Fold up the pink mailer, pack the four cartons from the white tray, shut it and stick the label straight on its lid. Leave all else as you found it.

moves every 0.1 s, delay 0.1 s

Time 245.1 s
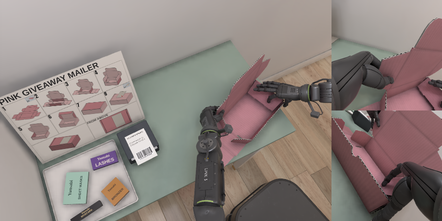C566 R606727365472595509408470527081t506481598i517548604m504627588r485620584l469603572e713677354 L551709347569550553563495422000t513467604i518457606m504457606r489459602l477459592e531655238

R501500502500484499500
R500500502500484499500
R499501502499483499500
R498502501499483498500
R498502502500484498500
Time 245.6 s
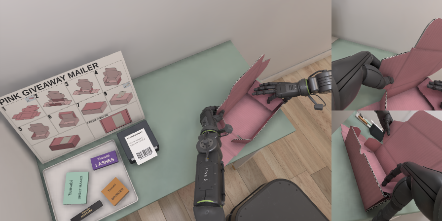C566 R606727365472596501404472503081t506481598i517549604m504627588r485620584l469603572e710665361 L551709347569550553563495423000t513467604i518457606m504457606r489459602l477459592e531655238

R499502505501487497500e482478511 Lm500503498r501505498
R501500508501487497500e497507498
R502500504500485498500e504526491
R501499501500483499500e499521493
R499501501500483499500
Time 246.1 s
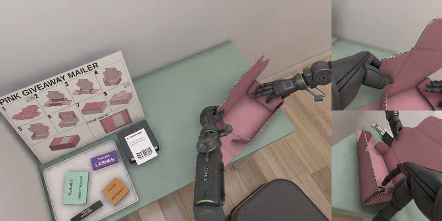C566 R605728366476597496405476482081t506481598i517550604m504627588r485620584l469603572e704659365 L551709346569550553563495422000t513467604i518457606m504457605r489459602l477459592e531655238

R498501501500484499500i500498499
R498501501500484499500
R498501501500484499500
R499501501501483498500
R499501501501483498500
